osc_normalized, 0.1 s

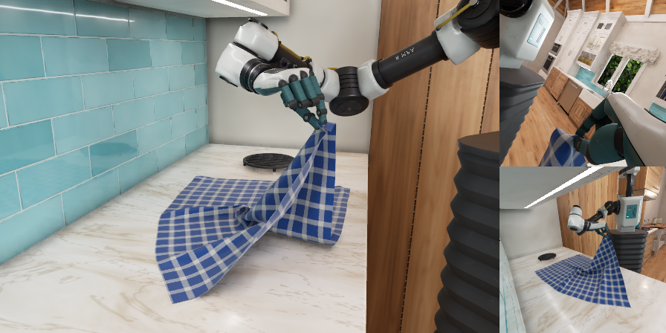R 350 -266 251, -24 57 -78, -4 80 60, 0, tips 14 40 124, 16 54 125, 7 45 63, -11 43 56, -22 42 51. Camera 825 321 376, -47 -84 -27, -87 49 0

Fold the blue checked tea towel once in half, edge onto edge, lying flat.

[-0.097, -0.083, 0.006, -0.017, 0.113, -0.007, 1.00, 0.000, 0.000, 0.000, 0.000, 0.000, 0.000, 0.000, 0.000, 0.000, 0.000, 0.000, 0.000, 0.000, 0.000, 0.000]
